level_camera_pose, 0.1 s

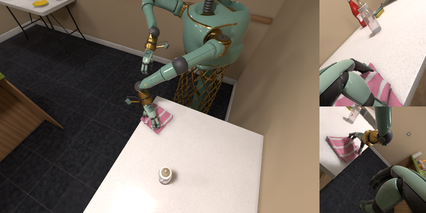R -67 581 661, 0 100 0, -51 0 -86, 36, tips 13 15 104, 18 64 105, 3 64 105. L -56 696 384, -11 99 -9, -68 -1 73, 81, tips 13 7 104, 18 -86 105, 3 -86 105. Camera 714, 0 82 57, 100 0 0
R483645415500600500449500414036t500500500i500500500m500500500 L486674346489599491432499573081t500500500i500500500m500500500

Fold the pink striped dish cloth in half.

R483645415500600500449500414037t499499500 L486674346489599491432499573073t500494500i500506500m500506500
